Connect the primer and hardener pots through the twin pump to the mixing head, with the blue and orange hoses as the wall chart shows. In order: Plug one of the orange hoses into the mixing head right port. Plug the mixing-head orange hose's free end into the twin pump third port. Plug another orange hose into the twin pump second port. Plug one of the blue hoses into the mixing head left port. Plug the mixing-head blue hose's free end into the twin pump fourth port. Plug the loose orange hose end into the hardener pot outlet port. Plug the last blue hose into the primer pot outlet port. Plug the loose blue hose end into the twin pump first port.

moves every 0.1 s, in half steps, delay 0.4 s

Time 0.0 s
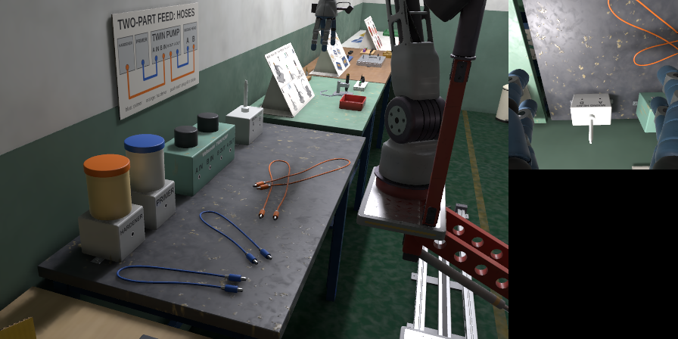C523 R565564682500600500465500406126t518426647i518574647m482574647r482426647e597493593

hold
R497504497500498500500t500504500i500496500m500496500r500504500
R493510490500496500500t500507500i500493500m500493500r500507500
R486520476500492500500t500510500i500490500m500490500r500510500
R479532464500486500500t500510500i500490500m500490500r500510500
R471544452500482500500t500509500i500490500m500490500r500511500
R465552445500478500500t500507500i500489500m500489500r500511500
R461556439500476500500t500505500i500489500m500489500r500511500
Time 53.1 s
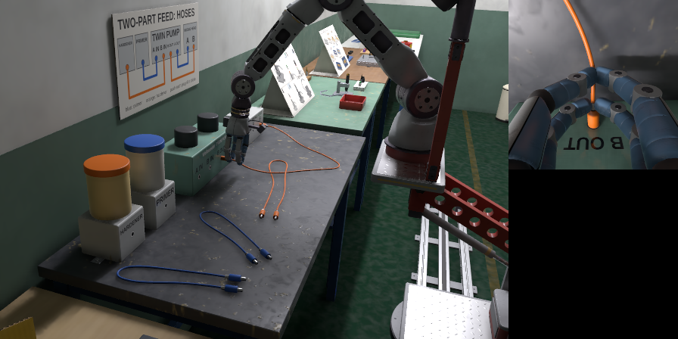C523 R491650619493600502467499406000t519499647i518507648m482509647r482490646e559517619

Rt500501498i500493496m500495497r500505498
Rt500492499i500502498m500502499r500499499
Rt500486500i500508499m500506500r500495500
Ri500509499m500507500r500494500
hold
Ri500504500
Rr500500501
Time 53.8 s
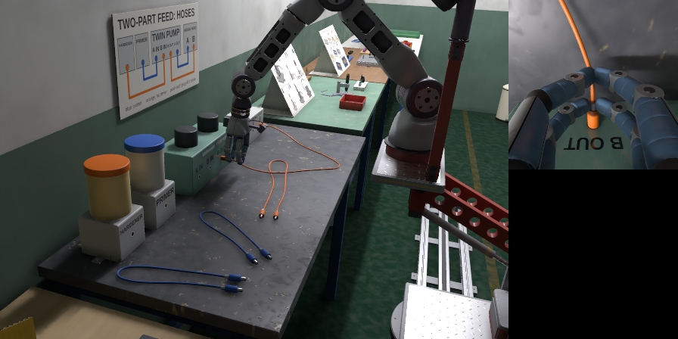C523 R491650619493600502467499406000t519492646i518508646m482511646r482488646e559517619

hold
Rr500501500
hold
hold
R500496500
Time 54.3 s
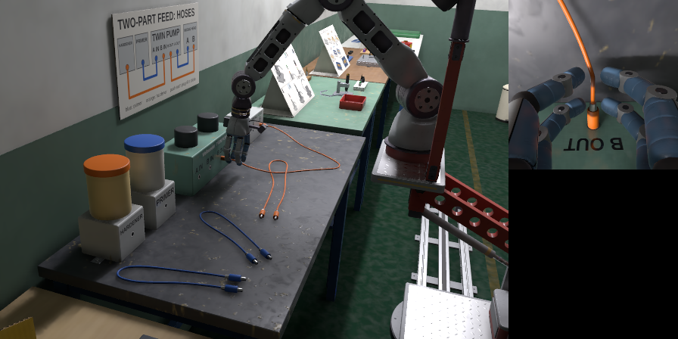C523 R491650619493600502467499406015t519484647i518515646m482516646r482485647e559517619

R503490499
R503482499499500497500
R503474497
R505470494500494496500
R509472484500488496500
R509482475499480497500
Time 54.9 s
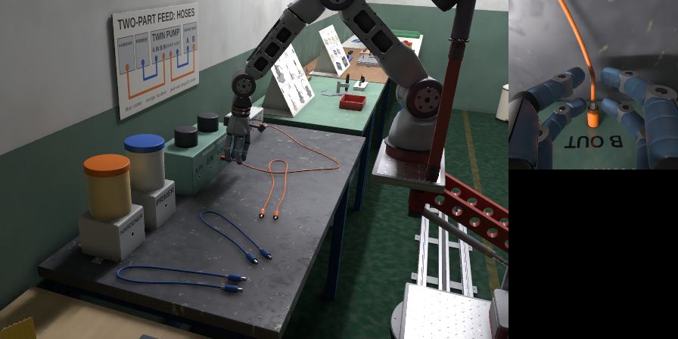C523 R491648619494600501467499406015t519484647i518515646m482516646r482485646e560516619

R512488468499474497500
R513496462499466497500
R514500458499462497500
R516502455500460500500
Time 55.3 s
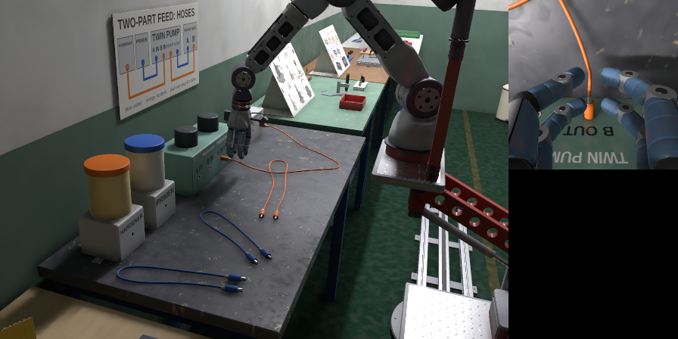C523 R493642615496600500477499403015t519484647i518515646m482516646r482485646e563513618

R515502456500462500500
R514502454500462500500
R513502456499460497500
R514502454501460498500
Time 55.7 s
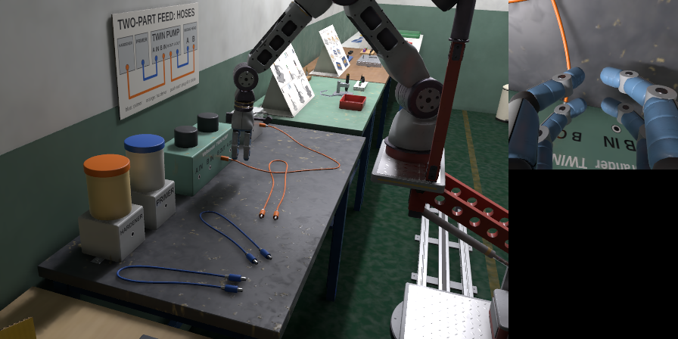C523 R496642607497600500500500400015t519484647i518515646m482516646r482485646e564512614

R513502456500460500500
R514502454500460500500
R513502456498462499500
R515502456501462498500
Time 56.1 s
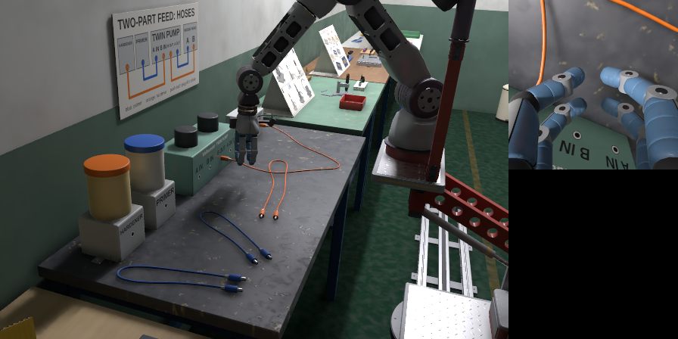C523 R499643598498600499527500404015t519484647i518516646m482516646r482485646e565512609

R515502456501462498500
R515502456500460500500
R515502456500460500500
R515500456500460500500
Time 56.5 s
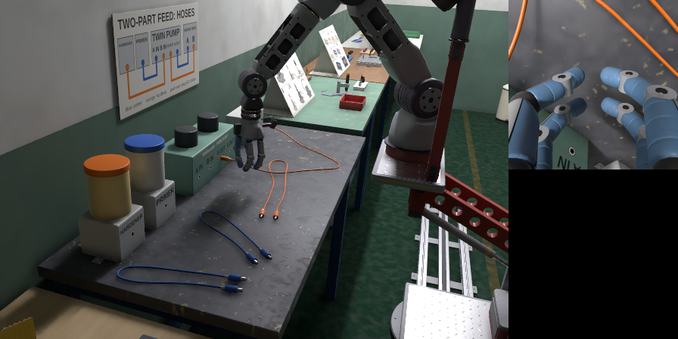C523 R502643588499600499556500417015t519484647i518516646m482516646r482485646e566512604

R514502454501462498500
R515502456501462498500
R515502456500460500500
R515504456500462500500
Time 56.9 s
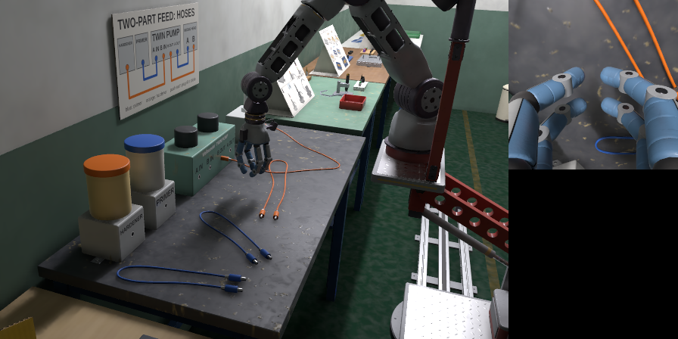C523 R505643580500600499574500433015t519484647i518516646m482516646r482485646e567512599

R514508454500464500500
R513514456501468498500
R512520457500472500500
R512530457500478500500
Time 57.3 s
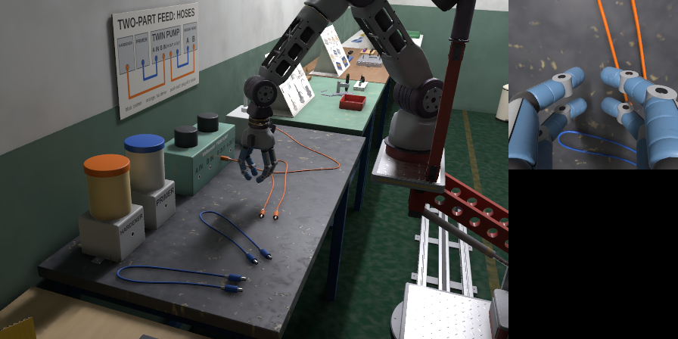C523 R509644570500600500591500459015t519484647i518516646m482516646r482485646e569512594

R513536462500482500500
R511538470498486499500
R507534479498490499500
R504530486
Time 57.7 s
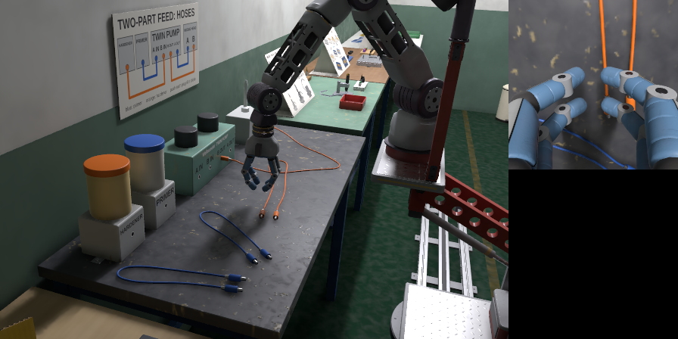C523 R511649561500600500597500477015t519484647i518516646m482516646r482485646e568515589

R502526495500498500500
R503518499
R500512500
hold
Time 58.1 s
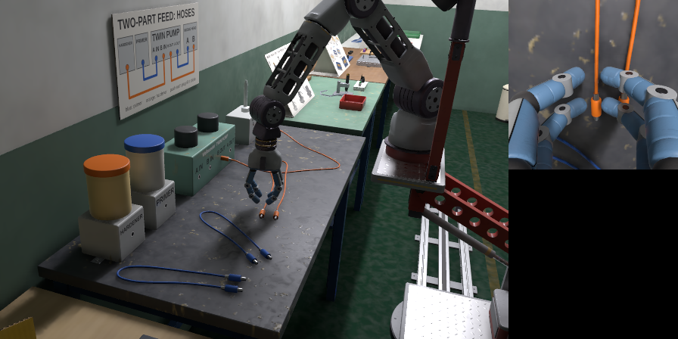C523 R513655557501600500598499483015t519484647i518516646m482516646r482485646e565519584

hold
R500500500
hold
hold
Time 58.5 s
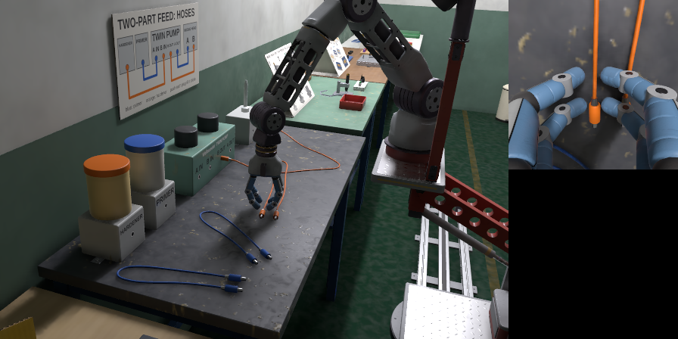C523 R513658557501600500598499483015t519484647i518516646m482516646r482485646e564521584

R500502500
R502504501
R503506499
R503508497
R501508498
R500508500
R500508500
R500506500500502500500
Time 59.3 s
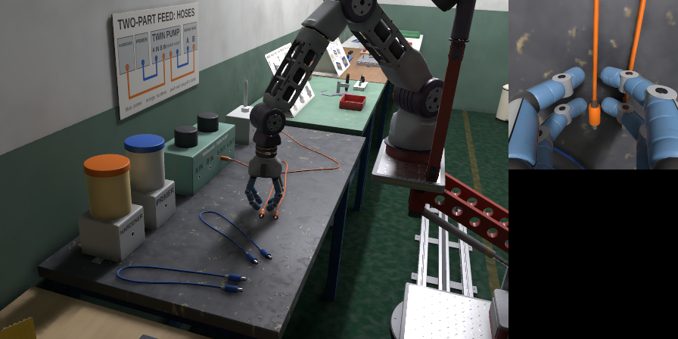C523 R513659556501600500598499483015t519484647i518516646m482516646r482485646e564521583

hold
Rt499499500r500499500
hold
hold
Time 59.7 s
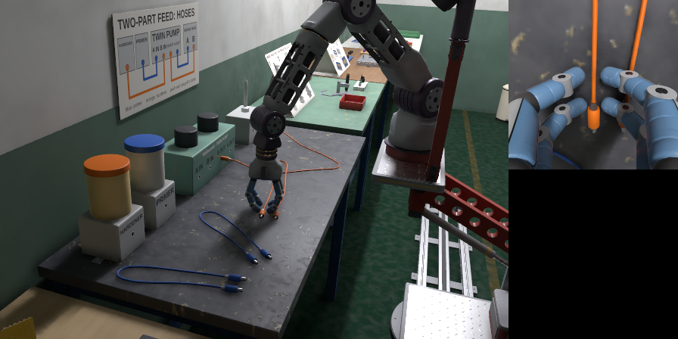C523 R513660556501600500598499483015t519485647i518516646m482516646r482485646e563522583

R501502498t500503500i500498500m500497500r500503500
R502502496t500504500i500496500m500496500r500504500
hold
Rt500504500i500496500m500496500r500504500
Rt500504500i500496500m500496500r500504500
Rt500504500i500496500m500496500r500499500
Rt500504500i500496500m500501500r500499500
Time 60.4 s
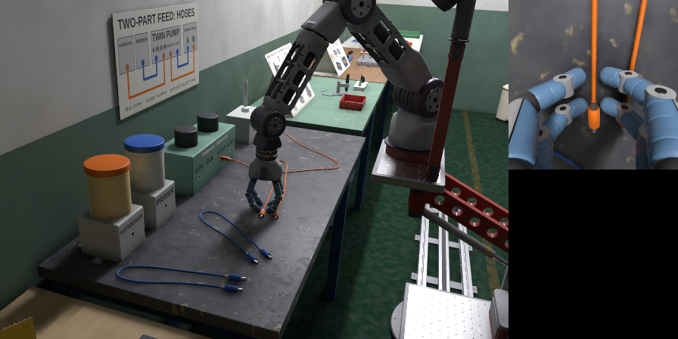C523 R513660556501600500598499482010t518487646i518513646m482514646r482487646e563522583

Rt500504500i500495500m500501500
Rt500505500
Rt500505500i500494500
Rt500506499i500493499
